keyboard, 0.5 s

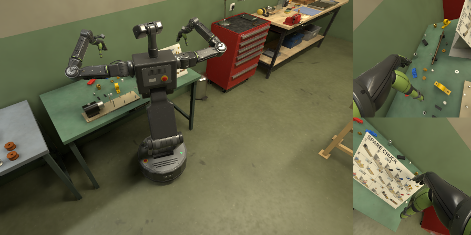R 49 786 1707, -1 100 0, -71 -1 70, 96, tips 15 -12 123, 21 106 124, 4 106 125, -13 107 122, -28 104 102. L -584 777 1505, 9 100 2, -8 2 -100, 96, tips 15 12 123, 21 -106 124, 4 -106 125, -13 -107 122, -28 -104 102. Base. Camera 1980, 0 71 71, 100 0 0

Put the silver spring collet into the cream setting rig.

L> d13 f8 w22 e8 j4
